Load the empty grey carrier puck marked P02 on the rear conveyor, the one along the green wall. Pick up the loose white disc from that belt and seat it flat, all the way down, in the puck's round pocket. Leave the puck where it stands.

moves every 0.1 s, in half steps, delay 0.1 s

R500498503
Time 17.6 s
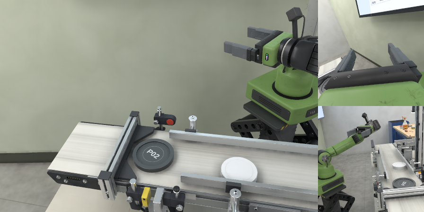C537 R544589440432507573573496568094e636612424

R499502496500496497500
R495506486500488494500
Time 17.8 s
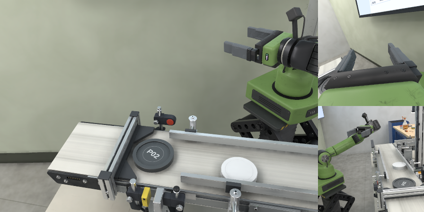C537 R544589440432507573573496568094e636612424

R493510474500478492500
R492516464501470489500
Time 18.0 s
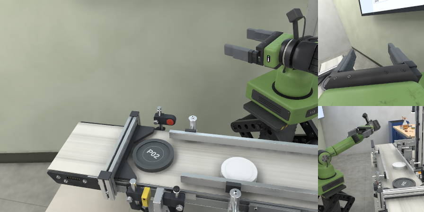C537 R543590438428508569569494572094e637611425

R491520457501466486500
R491522454501464483500
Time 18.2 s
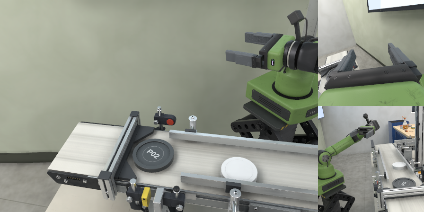C537 R543592434421511561560491579094e641609426

R492522453501462483500
R492522453501462483500
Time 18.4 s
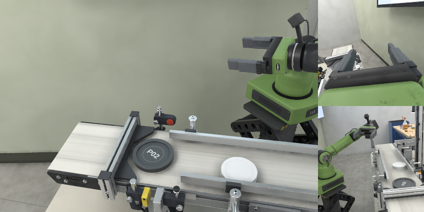C537 R542594429415516550549488586094e644606429

R492522453499464484500
R492522453499464484500
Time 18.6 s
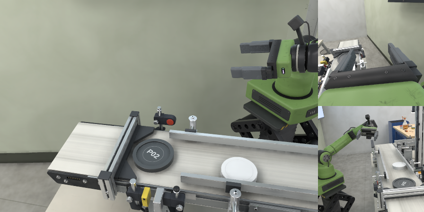C537 R541597424410521539536485592094e647603431

R494522452502462485500
R495524453502462485500
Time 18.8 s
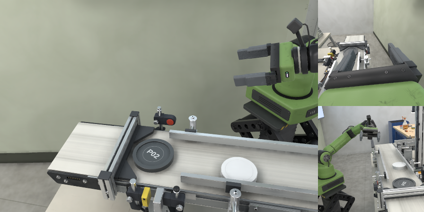C537 R540599418407526527523483596094e649600434

R495524453501464483500
R494524454499464484500
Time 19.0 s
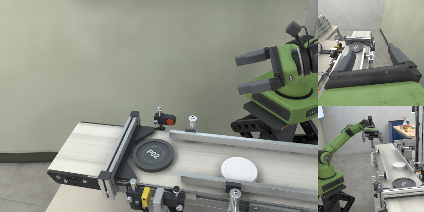C537 R540602413406531515509481598094e650597436

R494524454499462484500
R497526455501462483500
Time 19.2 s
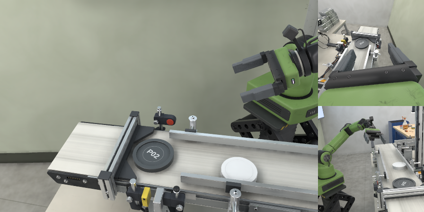C537 R539605408407536503495481598094e649593438

R498526453501464483500
R497526455501464486500
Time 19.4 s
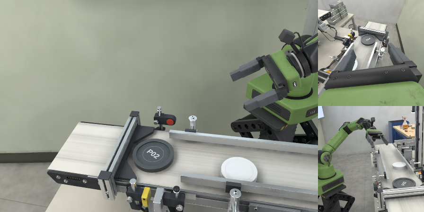C537 R539608403410542490481481596094e648589440

R498526456501462486500
R498526456501462483500
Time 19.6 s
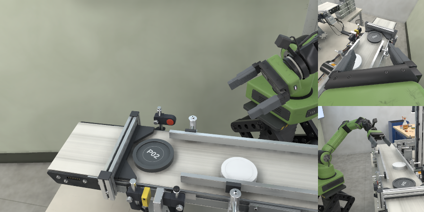C537 R539611398414546479468482593094e646586442

R498528459501464483500
R498528459501464483500
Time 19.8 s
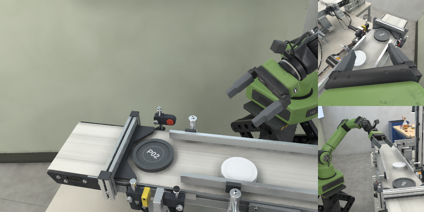C537 R539613395419550471458484589094e642583443

R499530460501462483500
R499530460499462484500
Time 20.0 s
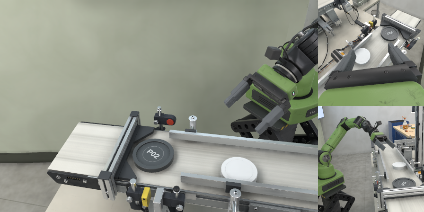C537 R539617389428556459443487581094e637580444

R499530463499464484500
R500532465502464485500
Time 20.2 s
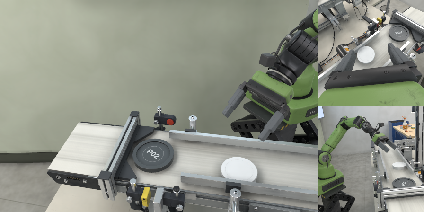C537 R539620386435559452435489575094e631577444

R500532470502464485500
R498532474501466486500
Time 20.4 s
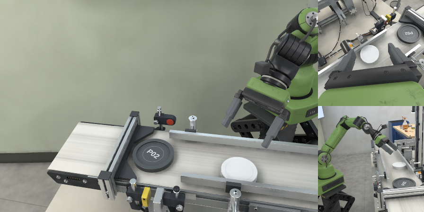C537 R539624381448564443423493563094e624576444

R499528482499472487500
R499520490500480492500
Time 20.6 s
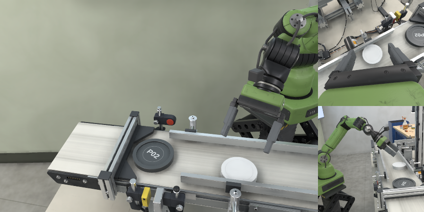C537 R539627378458566438416497554094e617576444

R500510497500488494500
R501504501500494497500
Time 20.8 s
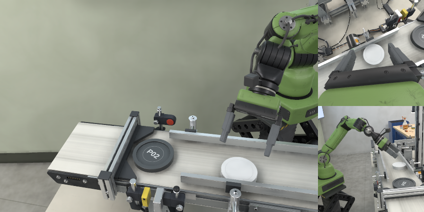C537 R539629377463567435413500549094e612576443

hold
R500498503
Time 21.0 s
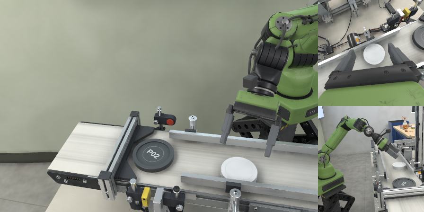C537 R539630377465567435412500547094e610577443

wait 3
R498496504
hold
hold
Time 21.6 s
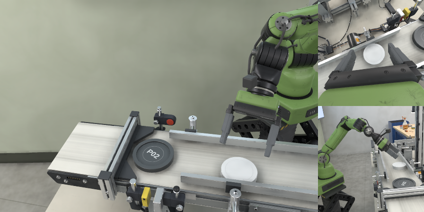C537 R539630377465567435412500548094e610577443

hold
R497518500
R494540497500498500500
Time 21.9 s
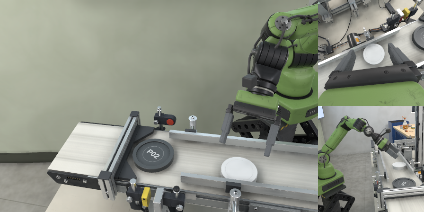C537 R539630377465567435412500548094e610577443

R492556494500496500500
R492558491500494500500e486534470
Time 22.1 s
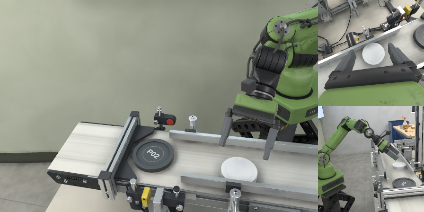C537 R538632377465567435412500548094e609578442

R493548493
R496534493
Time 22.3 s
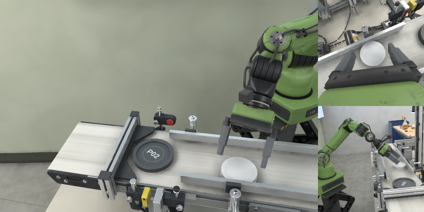C537 R537640376467567434411500545094e608582439

R497524494
R497518497
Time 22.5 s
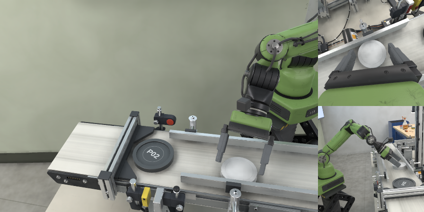C537 R537644374467567434411500545094e607584437

R497508500
hold
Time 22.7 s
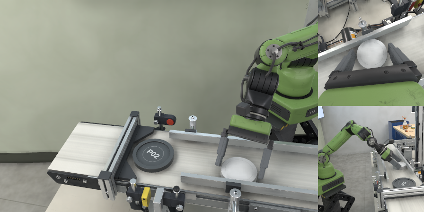C537 R536647374467567434411500545094e606586436

R500498503
R500498503500500500460
R500498503500500500460
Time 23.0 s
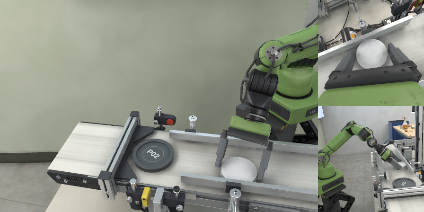C537 R536647374467567434411500545094e606586435

R500496503500500500460
R500496503500500500460
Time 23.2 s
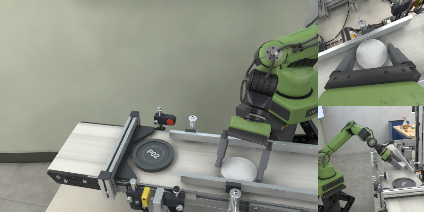C537 R536647374467567434411500545087e606586435

R500496503500500500490
R500496503500500500490
R500496503499500501490
hold
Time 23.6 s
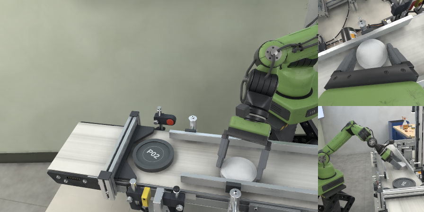C537 R536647374467568434411500545087e606586435

hold
hold
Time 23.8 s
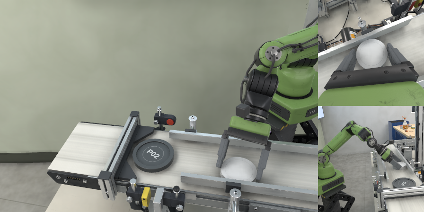C537 R536647374467567434411500545087e606586435

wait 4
R501496501
hold
hold
R501478504
R498458510500502500500
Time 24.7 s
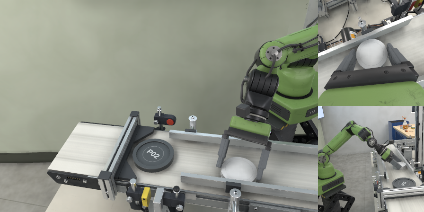C537 R536647374467567434411500545087e607586435

R486436521500512500500
R470426530499524499500
